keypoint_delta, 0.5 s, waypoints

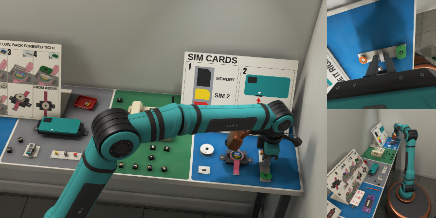R 394 1283 1083, 0 100 0, -10 0 -99, 20. Camera 1312, 1 69 72, 100 -2 0

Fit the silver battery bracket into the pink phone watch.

R500504500500500495501500504
